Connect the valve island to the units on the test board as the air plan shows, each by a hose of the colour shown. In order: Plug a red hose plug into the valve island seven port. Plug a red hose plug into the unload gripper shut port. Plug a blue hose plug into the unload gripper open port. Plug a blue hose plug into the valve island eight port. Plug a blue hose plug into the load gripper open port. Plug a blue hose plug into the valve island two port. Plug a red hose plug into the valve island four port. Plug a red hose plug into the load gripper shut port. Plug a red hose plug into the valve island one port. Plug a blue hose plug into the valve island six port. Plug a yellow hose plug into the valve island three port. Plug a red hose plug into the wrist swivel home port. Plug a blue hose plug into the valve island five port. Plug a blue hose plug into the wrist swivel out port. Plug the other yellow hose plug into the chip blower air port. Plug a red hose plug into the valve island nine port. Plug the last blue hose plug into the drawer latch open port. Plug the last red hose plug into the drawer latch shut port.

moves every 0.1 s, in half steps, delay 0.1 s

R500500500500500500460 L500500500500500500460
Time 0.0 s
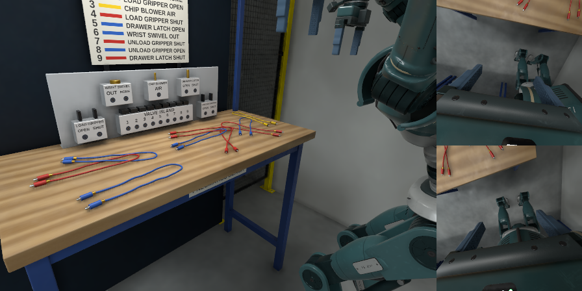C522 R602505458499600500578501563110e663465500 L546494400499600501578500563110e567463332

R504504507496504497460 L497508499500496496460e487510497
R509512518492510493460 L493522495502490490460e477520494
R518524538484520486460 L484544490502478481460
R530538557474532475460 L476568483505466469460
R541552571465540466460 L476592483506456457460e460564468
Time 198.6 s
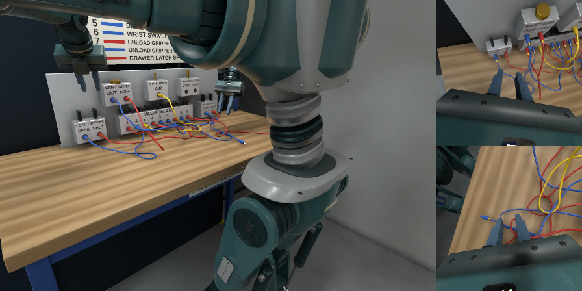C522 R507563486478582448408500539026e592500509 L410531432484582555596500528026e423484326

R543516461500424500500e459510503
R542522463500424500500e458512502
R542530463499426499500e456512501
R538534467499434499500e457514499
R530538473500446500500e464516497
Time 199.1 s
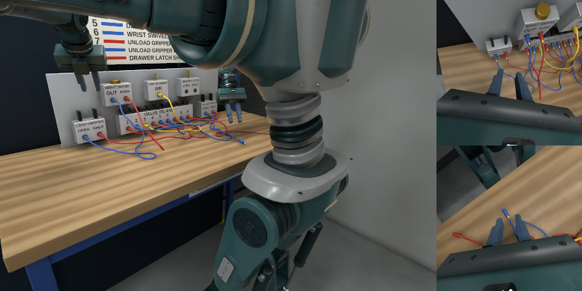C522 R519570474521582446407500464026e581502510 L410531432484582555596500528026e423484326

R523536480500460500500
R514526488500474500500
R505518494500486500500
hold
hold
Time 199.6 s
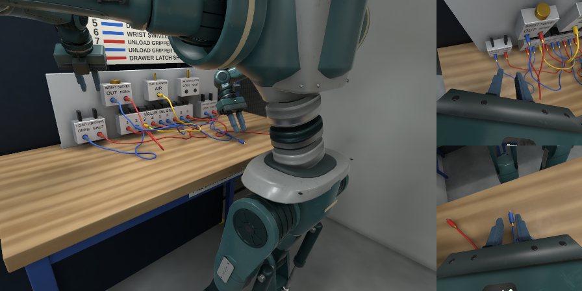C522 R524577470535582454421500439026e574506509 L410531432484582555596500528026e423484326

R500500500
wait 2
R500508497501500501500
R501516496503498503500
R504526493504498504500
R505532491506498505500
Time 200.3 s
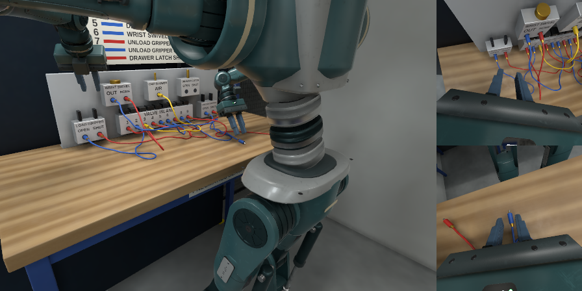C522 R524579470534583456421500439026e574507509 L410531432484582555596500528026e423484326

R504530493
R504524496503498503500
R503516497
R501508499
hold
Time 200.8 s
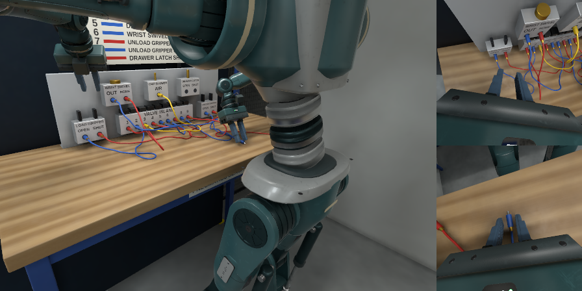C522 R525586468533585459422500438026e574510508 L410531432484582555596500528026e423484326

hold
hold
R500500500500502500474
hold
R500500500500500500500
hold
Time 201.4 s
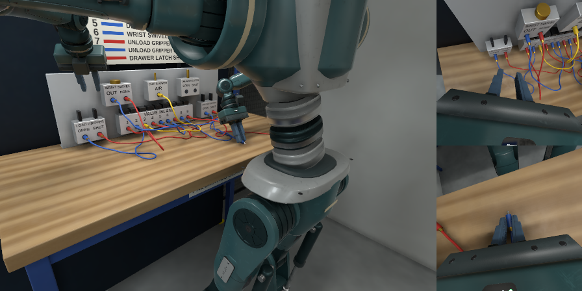C522 R525586468532585459421500438012e575510508 L410531432484582555596500528026e423484326

hold
hold
R500496500
R499488501500502500500
R494474503501510501500
R489458506501520501500e516476506
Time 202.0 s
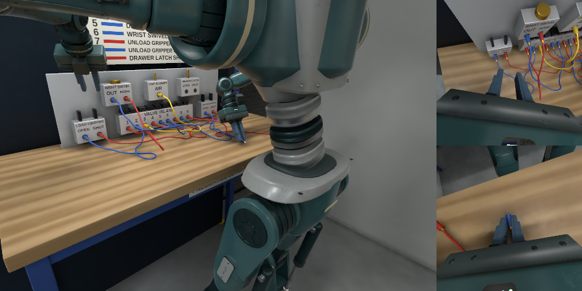C522 R525584469532585458421500439011e575509508 L410531432484582555596500528026e423484326

R481452509504530501500e523470507
R468450511509544505500e527472506
R458456513512556505500e530474506
R451462518516566503500
R449468524517572502500
